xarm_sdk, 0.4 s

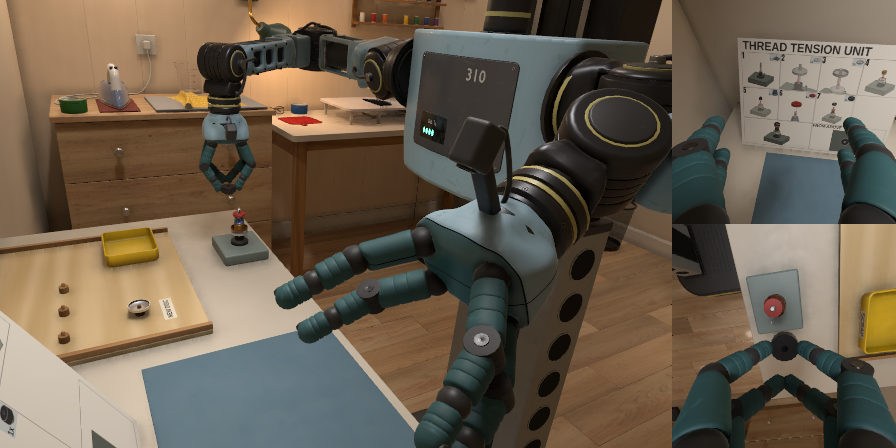R 363 -347 132, 0 1 -100, 99 -13 0, 21, tips 19 -18 131, 19 20 131, -19 6 126, -19 -6 126. L 479 360 251, 88 9 -47, 11 -99 0, 112, tips 19 66 131, 19 -66 131, -19 -66 131, -19 66 131. Base. Camera 603 543 428, -44 -81 -38, -89 46 6
right.set_servo_cartesian([363.3, -346.9, 131.8, -179.9, -0.5, 82.5])
right.set_gripper_position(163)
right.move_thumb(19.0, -18.0, 130.7)
right.move_index(18.6, 19.6, 131.0)
right.move_middle(-18.6, 5.8, 126.5)
right.move_ring(-18.6, -5.7, 126.3)
left.set_servo_cartesian([479.3, 360.1, 250.5, 179.5, -62.0, 6.5])
left.set_gripper_position(850)
left.move_thumb(18.5, 66.1, 131.1)
left.move_index(18.6, -66.1, 131.0)
left.move_middle(-18.6, -66.1, 131.0)
left.move_ring(-18.6, 66.1, 131.0)
base.move(0.0, 0.0, 0.0)

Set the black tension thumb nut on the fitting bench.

right.set_servo_cartesian([366.8, -377.6, 121.4, -180.0, -0.1, 63.4])
right.set_gripper_position(53)
right.move_thumb(18.9, -2.7, 124.7)
right.move_index(18.6, -4.1, 121.0)
right.move_middle(-18.6, -3.2, 121.9)
right.move_ring(-18.6, 3.3, 121.9)
left.set_servo_cartesian([479.4, 360.3, 250.5, 179.6, -62.0, 6.5])
base.move(-0.1, 0.1, 0.0)
